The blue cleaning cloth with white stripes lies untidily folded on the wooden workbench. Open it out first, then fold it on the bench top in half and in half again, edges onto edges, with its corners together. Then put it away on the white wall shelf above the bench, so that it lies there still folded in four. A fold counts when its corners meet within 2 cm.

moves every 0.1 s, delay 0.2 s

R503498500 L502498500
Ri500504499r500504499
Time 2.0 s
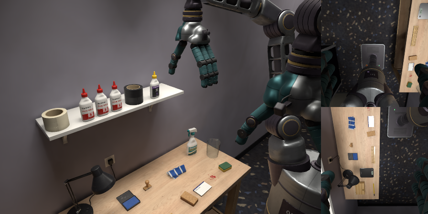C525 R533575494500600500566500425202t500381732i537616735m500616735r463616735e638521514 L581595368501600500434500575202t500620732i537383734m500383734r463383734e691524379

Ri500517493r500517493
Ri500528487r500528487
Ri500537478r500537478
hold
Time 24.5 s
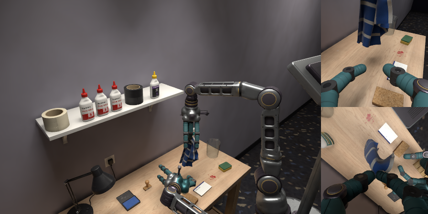C525 R549707570500600500498500400000t500486733i537624732m500514735r463624732e645611512 L537763529533540585593500464041t500536732i537336706m500467735r463335706e599732389

hold
hold
hold
hold
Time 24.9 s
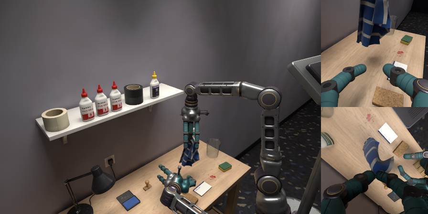C525 R549707570500600500498500400000t500486733i537624732m500514735r463624732e645611512 L537763529533540585593500464041t500536732i537336706m500467735r463335706e599732389

hold
hold
hold
hold
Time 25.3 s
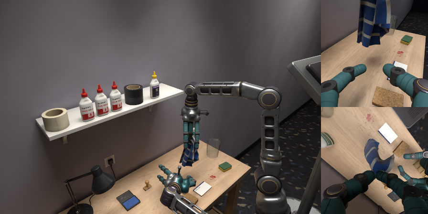C525 R549707570500600500498500400000t500486733i537624732m500514735r463624732e645611512 L537763529533540585593500464041t500536732i537336706m500467735r463335706e599732389

hold
hold
R502498500500506500500 L502489502503499499500e501506500
R502498500500513500500e492500498 L503480505506497498500e501511496
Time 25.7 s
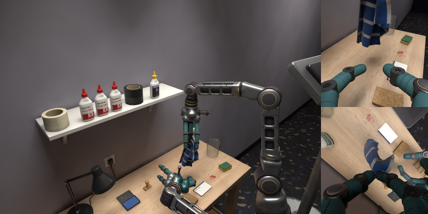C525 R549707570500600500498500400000t500486733i537624732m500514735r463624732e645611512 L537763529533540585593500464041t500536732i537336706m500467735r463335706e599732389

R502498500500517500500 L503476506508497498500
R502498500500517500500 L503474507509497498500
R502499500500516500500 L503477507509497497500
R502498500500516500500 L503477507509496497500
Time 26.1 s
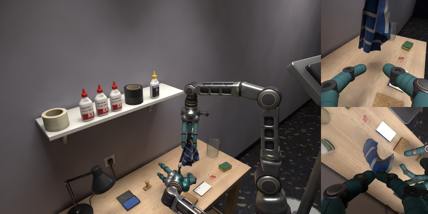C525 R549707570500600500482500402000t500486733i537624732m500514735r463624732e645611511 L537757531531534589594500467041t500536732i537335706m500467735r463335706e600735387

R502498500500516500500 L503476507509496497500
R502498499500515500500 L503475506509497498500
R501498499500515500500 L503476506509497497500
R501498500500515500500 L503478506509497497500
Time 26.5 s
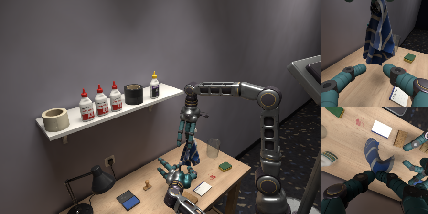C525 R549707570501600500459500409000t500486733i537624732m500514735r463624732e644611511 L538747534527522594596500472041t500536732i537335706m500467735r463335706e601738383

R502498500500509500500 L503485504506498498500e502515501
Le501511503
R502498500499500501500
L502499500501500500500
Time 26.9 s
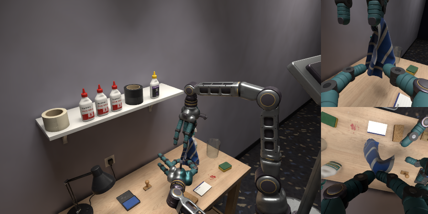C525 R549707570501600500441501419000t500486733i537624732m500514735r463624732e643611510 L538739537524512596597500476041t500536732i537336706m500467735r463335706e602743381

R502498500
hold
hold
L503498499
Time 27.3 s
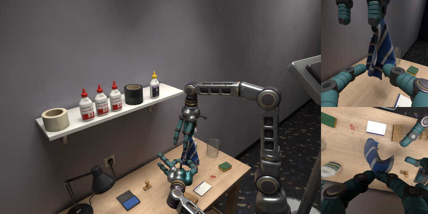C525 R549707570500600499441499419000t500486733i537624732m500514735r463624732e644611510 L538738537524511597597500476041t500536732i537336706m500467735r463335706e602744381

R502498499 L504497499
hold
hold
hold
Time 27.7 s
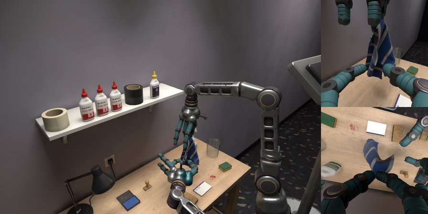C525 R549707570500600499441500419000t500486733i537624732m500514735r463624732e644611510 L538738536524510597597500476041t500536732i537336706m500467735r463335706e602744381

hold
hold
hold
hold
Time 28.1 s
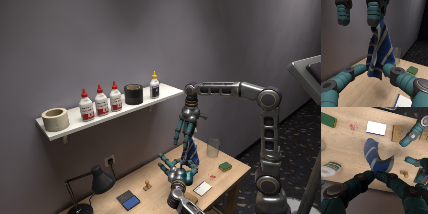C525 R549707570500600499441500419000t500486733i537624732m500514735r463624732e644611510 L538738536524510597597500476041t500536732i537336706m500467735r463335706e602744381

hold
hold
hold
hold
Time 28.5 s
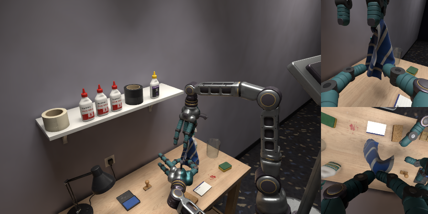C525 R549707570500600499441500419000t500486733i537624732m500514735r463624732e644611510 L539738536524510597597500476041t500536732i537336706m500467735r463335706e602744381

hold
hold
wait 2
L504498509
L506498518
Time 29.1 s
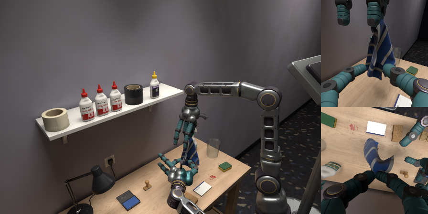C525 R549707570500600499441500419000t500486733i537624732m500514735r463624732e644611510 L539738536524510597597500476041t500536732i537336706m500467735r463335706e602744381

L508499524
R502498501500501500500 L507499524
R502498500 L508499523
L507499521
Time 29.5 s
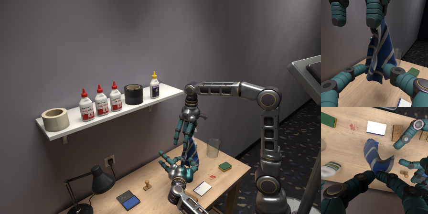C525 R549707570500600499441500419000t500486733i537624732m500514735r463624732e644611510 L540738544524511596597500475041t500536732i537336706m500467735r463335706e601743385

L505498513
hold
R502498499
hold
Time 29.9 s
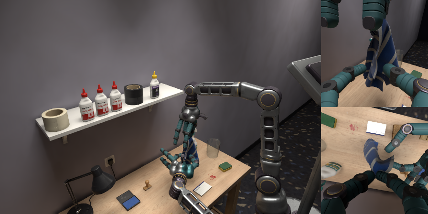C525 R549707570500600500441500419000t500486733i537624732m500514735r463624732e644611510 L542739551524511596597500475041t500536732i537336706m500467735r463335706e600743390

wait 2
Lt500498500m500503500
R502498500 Lt500495500m500506500
hold
Lt500495500m500506500
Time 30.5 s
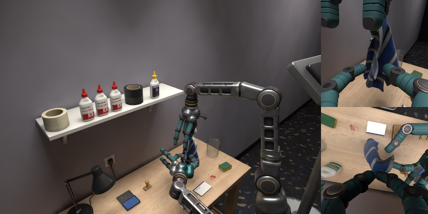C525 R549707570500600499441500419000t500486733i537624732m500514735r463624732e644611510 L542739551524511596597500476041t500536732i537336706m500467735r463335706e600743389

Lt500495500m500506500
Lt500495500m500506500
Lt500495500m500506500
Lt500495500m500506500
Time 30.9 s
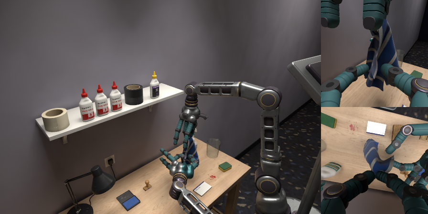C525 R549707570500600499441500419000t500486733i537624732m500514735r463624732e644611510 L542739551524511597597500476028t500530732i537336706m500474735r463335706e600743389

Lt500495500m500506500
Lt500495500m500506500
Lt500495500m500506500
Lt500495500m500506499
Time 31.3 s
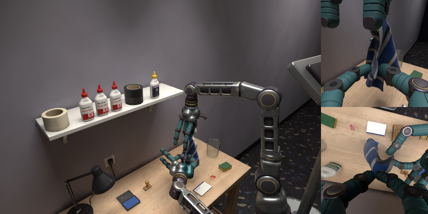C525 R549707570500600499441500419000t500486733i537624732m500514735r463624732e644611510 L542739551524511597597500476015t500525732i537336706m500481735r463335706e600743389

Lt500496500m500506499
Lt500496500m500505500
Lt500496500m500505500
Lt500495500m500504500
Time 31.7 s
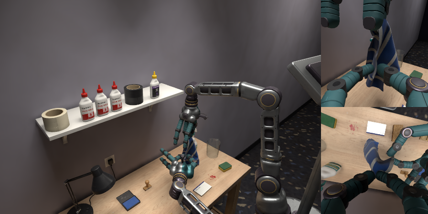C525 R549707570500600499441500419000t500486733i537624732m500514735r463624732e644611510 L542739551524511597597500476003t500519732i537336706m500488734r463335706e600743389

Lt500495500m500505500
Lt500494499
Lt500496498i500501501m500507497r500501501
Lt500492497i500505504m500512495r500505504
Lt500490496i500511509m500516493r500511509
Li500511509r500511509
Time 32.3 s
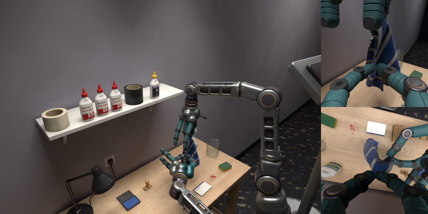C525 R549707570500600499441500419000t500486733i537624732m500514735r463624732e644611510 L542739551524511597597500476000t500517733i537336707m500490736r463336707e600743389

Li500510508r500510508
Li500510507r500510507
Li500511507r500511507
Li500511507r500511507
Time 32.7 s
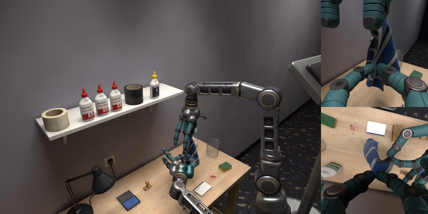C525 R549707570500600499441500419000t500486733i537624732m500514735r463624732e644611510 L542739551524511597597500476000t500517733i537349717m500490736r463349717e600743389

Li500511507r500511507
Li500511506r500511506
Li500510506r500510506
Li500508504r500508504
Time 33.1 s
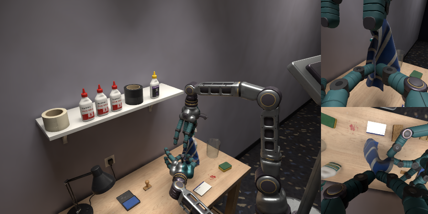C525 R549707570500600499441500419000t500486733i537624732m500514735r463624732e644611510 L542739551524511597597500476000t500517733i537362726m500490736r463362726e600743389

Li500507503r500507503
Li500504501r500504501
L503497499500499500500i500504501r500504501
R502498500500503500500 L507491492499494500500
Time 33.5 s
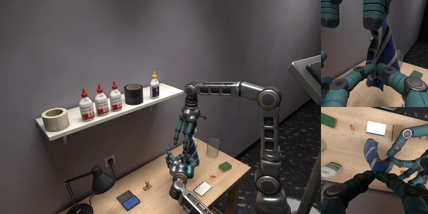C525 R549707570500600499441500419000t500486733i537624732m500514735r463624732e644611510 L542739551524511597597500476000t500517733i537373731m500490736r463373731e600743389

R502498500500507500500 L513484482498489501500i500502501r500502501
R502497498501509500500 L519478476498485501500
R503498499501509500500 L522476476498483501500e518471440
R502499500500509500500e495500501 L523474481498484501500e518457450
